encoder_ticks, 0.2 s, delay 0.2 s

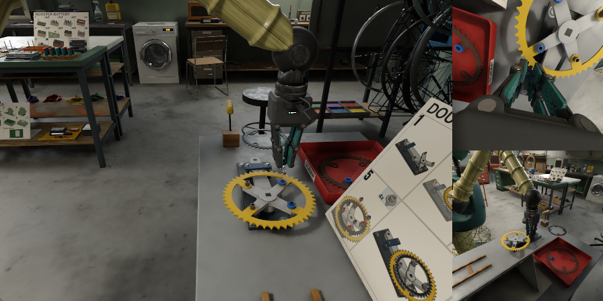R joints 145 -7 -43 107 36 -54 -94, 635 -517 978, 1 0 -100, -59 81 -1, 13. Torso joints 508. Base. Camera 75 -714 1312, 74 47 -48, 53 -85 0
3692,1970,1556,3267,2454,1431,980,13,508,0,0,2048

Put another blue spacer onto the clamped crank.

3762,1931,1565,3412,2458,1484,940,11,507,0,0,2048
